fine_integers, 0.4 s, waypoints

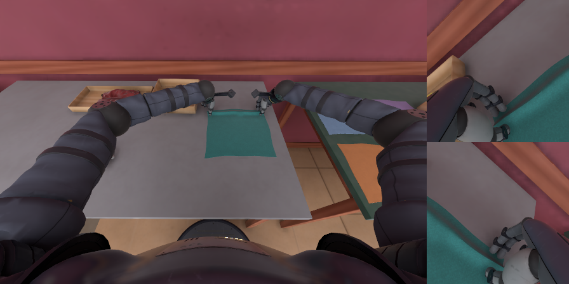R 689 -244 15, 1 1 -100, 100 4 1, 20, tips 15 28 124, 24 63 125, 6 63 125, -10 40 66, -22 39 59. L 686 16 16, 1 0 -100, -100 0 -1, 18, tips 15 -30 125, 24 -63 125, 6 -63 125, -10 -40 66, -22 -39 60. Base. Head 0 54. Camera 122 0 523, 58 0 -81, 0 -100 0
68909,-24368,1533,21764,22587,192,2008,1524,2794,12405,2354,6337,12526,643,6267,12523,-999,4009,6581,-2162,3898,5941,68568,1609,1584,-22143,22201,-97,1805,1478,-2958,12475,2355,-6259,12534,643,-6267,12543,-1020,-4009,6629,-2174,-3900,5978,0,0,0,13,9479

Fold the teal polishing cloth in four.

68585,-24454,1311,21768,22592,158,773,1515,3325,12403,2354,5506,12531,645,5462,12525,-1011,4019,6553,-2095,3900,5906,68229,1649,1267,-22142,22182,-71,189,1536,-3872,12482,2359,-5454,12544,643,-5411,12550,-1031,-4082,6589,-2138,-3874,6032,19,0,3,8,9480
